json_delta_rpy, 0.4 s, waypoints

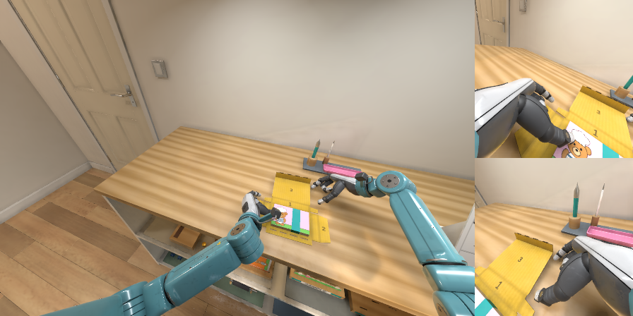R 614 -197 22, -19 67 -72, 98 8 -18, 49, tips 15 3 124, 15 91 125, 6 44 74. L 526 -9 25, 58 -58 -56, -70 -71 1, 50, tips 17 -2 125, 15 -91 125, 6 -44 74. Base. Head 12 38. Camera 160 18 506, 77 16 -62, 21 -98 0

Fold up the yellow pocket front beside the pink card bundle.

{"right": {"position": {"x": -13.5, "y": 29.3, "z": -0.6}, "rotation": {"roll": -0.4, "pitch": -0.1, "yaw": -0.1}, "thumb": {"thumb_x": 0.2, "thumb_y": 0.3, "thumb_z": 0.1}, "index": {"index_x": 0.0, "index_y": 0.1, "index_z": 0.6}, "middle": {"middle_x": 0.0, "middle_y": -0.5, "middle_z": 0.2}}, "left": {"position": {"x": 0.3, "y": 0.7, "z": -5.6}, "rotation": {"roll": 1.1, "pitch": 0.0, "yaw": 0.0}, "grip": 0.49, "thumb": {"thumb_x": -8.1, "thumb_y": -2.8, "thumb_z": -0.3}, "index": {"index_x": -0.2, "index_y": 0.3, "index_z": 0.0}, "middle": {"middle_x": 0.0, "middle_y": 0.0, "middle_z": 0.1}}, "base": {"forward": -0.1, "left": 0.0, "turn_left": 0.0}, "head": {"pan": -0.1, "tilt": 0.0}}
